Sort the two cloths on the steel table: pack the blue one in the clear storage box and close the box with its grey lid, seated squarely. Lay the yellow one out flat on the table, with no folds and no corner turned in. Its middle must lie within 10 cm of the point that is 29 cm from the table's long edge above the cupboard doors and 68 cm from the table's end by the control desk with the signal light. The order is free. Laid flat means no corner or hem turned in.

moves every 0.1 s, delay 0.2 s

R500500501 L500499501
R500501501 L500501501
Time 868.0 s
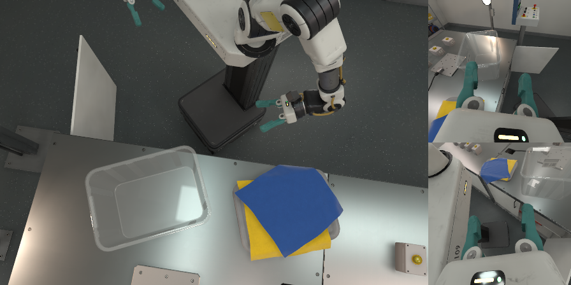C575 R456704397554556437425497434072e474615452 L536714322408534483494529596072e547627346

R500505501e500506500 L500506501e500506500
R499512501e501513500 L499512501e500513501
R499518501e501520500 L499517501e499519501
R499523501e498522500 L500522501e500523499
R500527501e494523499 L500527501e502526495
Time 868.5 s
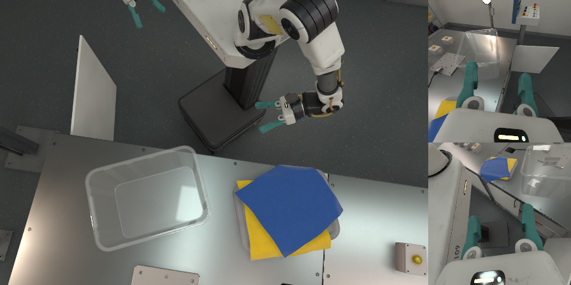C575 R456708397554556437425497434072e474619452 L535719322408534483494529596072e547632346

R500525501e496522499 L500525501e502524496
R500523501e499521500 L499522501e500522499
R500521501e500521500 L499520501e500521500
R499519502e501521500 L500519502e500520501
R499519502e501521500 L500520502e500521501
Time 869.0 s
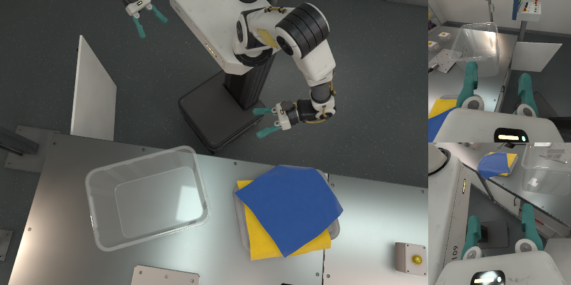C575 R456720397554556437425497434072e473629452 L535730322408534483494529596072e548642345

R500521501e501521500 L500521501e500521500
R500522501e500522500 L500521501e500522500
R500521501e500522500 L500520501e500521501
R499520501e501522500 L499520501e499521501
R499520501e501522500 L499520501e499521501
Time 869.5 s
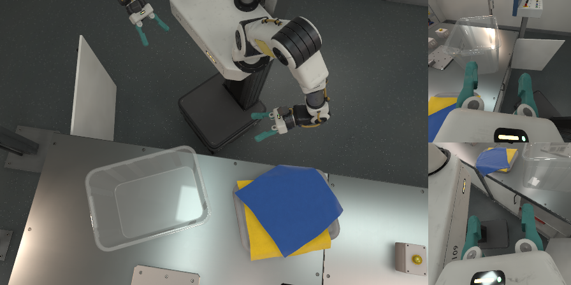C575 R456731397554556437425497434072e473640452 L536741322408534483494529596072e548653345

R500521501e501522500 L500521501e500522500
R500522501e500522500 L500521501e500522500
R500520501e501522500 L500520501e500521501
R500516501e505521501 L500516501e499518505
R500510501e506516502 L500509501e498512505
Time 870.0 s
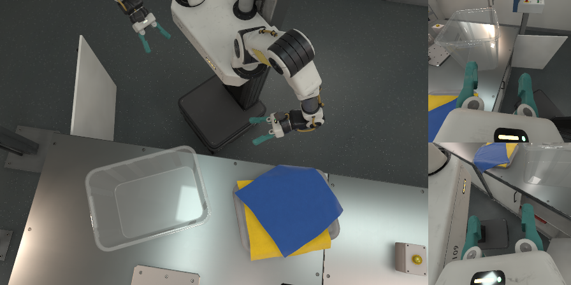C575 R456743397554556437425497434072e473653452 L535754322408534483494529596072e548667345

L500503501
hold
hold
hold
L500501500500501500500
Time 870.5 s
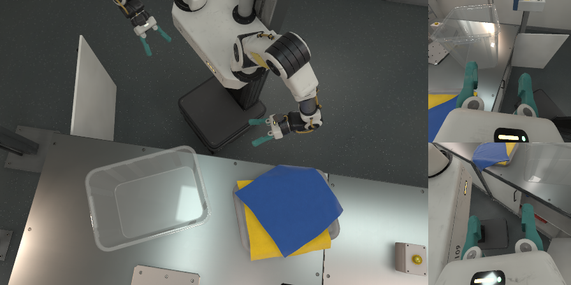C575 R456746397554556437425497434072e475657453 L536756322408534483494529596072e547670347

L506503498498506499500
L512505495497511498497
L516506492496516497500
L518508491495518497496
L519508490495519497500
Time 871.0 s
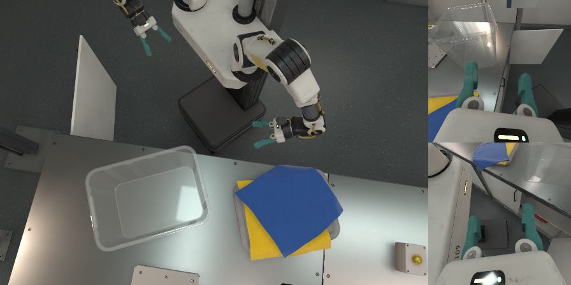C575 R456746397554556437425497434072e475657452 L539758321407536493504531595072e548672344

L520508490495519496500
L520508491495519496500
L520508491495518497497
L519508491495518497500
L519509491495519496500
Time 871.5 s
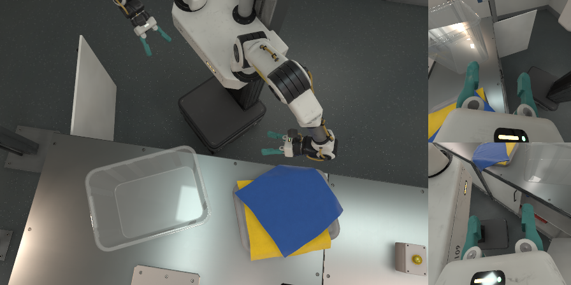C575 R456746397554556437425497434072e475657452 L550762314412542523540538583065e551683333

L520509490494519496500e506517490
L520508490494519496497
L521508491495519496500
L521509491495519496500
L521509490495519497500
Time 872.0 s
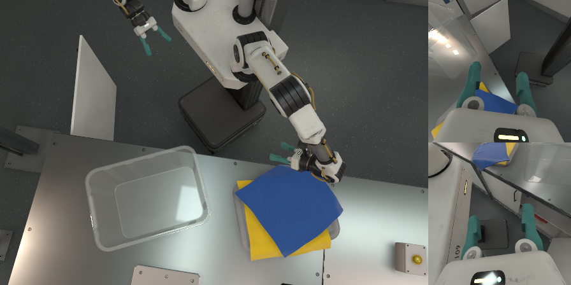C575 R456746397554556437425497434072e475657452 L561767309427550547568542561062e553692328

L521509490495519497497
L521509490495519496500
L521510490494519496500
L521510490494519496500e494521491
L521510490495520496500e491524490
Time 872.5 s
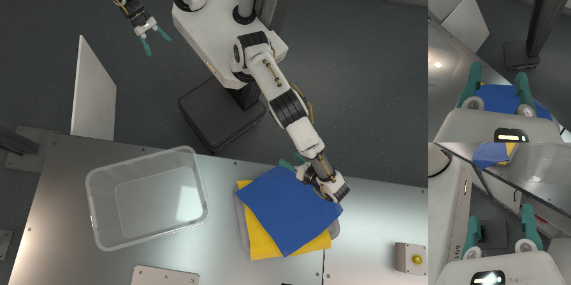C575 R456746397554556437425497434072e475657452 L572772303449558563586542531059e554703323

L520510490495520496500e490523491
L521511490495520496497e491524492
L521511490494519496500e492523492
L520511489494519497500e492522495
L521511489495520496500e494521496
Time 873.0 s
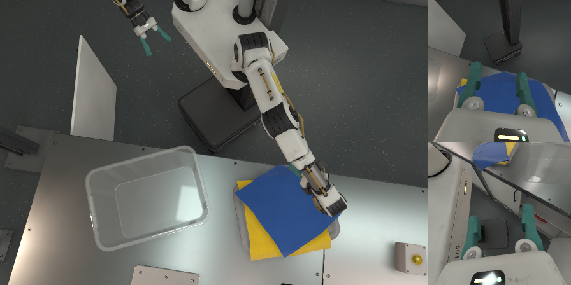C575 R456746397554556437425497434072e475657452 L583778297476567571593537496059e550715319

L521512489495520496500e494520497
L521512489494520496500e492517497
Re500501500 L521512489494520496500e492516498
L521511489494519496500e492514499
L521512488494520496500e492514498
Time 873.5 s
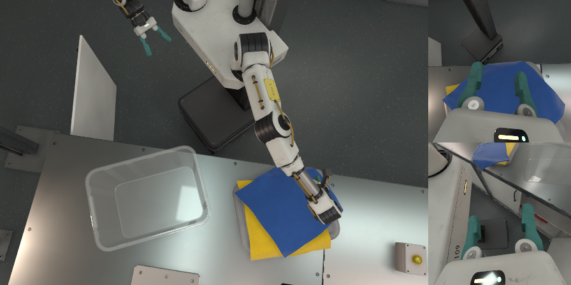C575 R456746397554556437425497434072e474657452 L593784291502573568588531465056e548723318

L521512488494520496500e492511498
L521512488494520496500e492509498
L521512488494520496500
L521511488494519496500
L520511487494519496500
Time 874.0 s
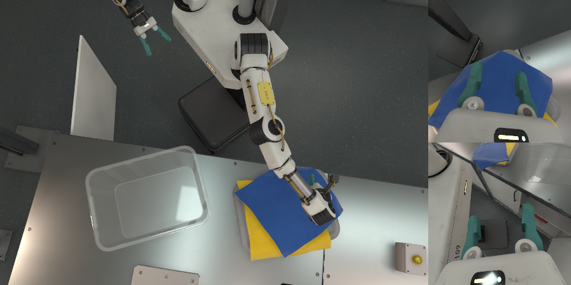C575 R456746397554556437425497434072e474657452 L604791284530578555570521432056e544730317

L520511487494520496500
L520512487494520496500e491508499
L520512487494520496500
L520511487494520496500
L521512487494520496500
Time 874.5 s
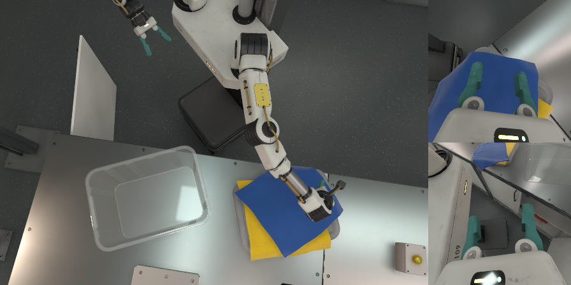C575 R456746397554556437425497434072e475657452 L613797277548580537547512412056e541733317

L521515486494520496500
L521518486494519496500
L518523489495514497500
L514526492497508498500
L508522496
